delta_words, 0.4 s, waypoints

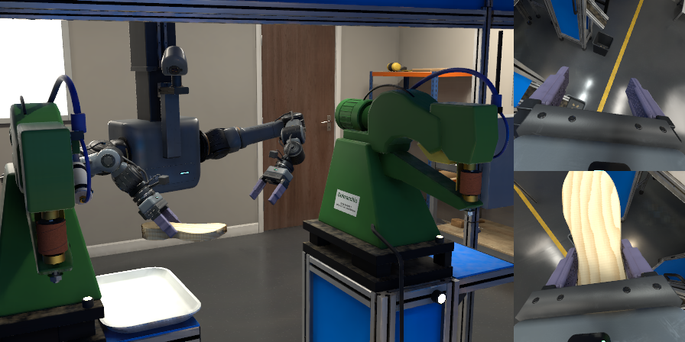R -256 483 1660, 66 75 -9, -10 -3 -99, 68. L 15 455 1943, -56 69 -46, -63 0 77, 94. Base. Camera 1559, 0 18 98, 100 1 0

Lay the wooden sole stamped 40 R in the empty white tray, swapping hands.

R left 52 up 28 near 78 tipaway 1 cw 24 close 10 L right 1 near 1 tipaway 0 B500500500
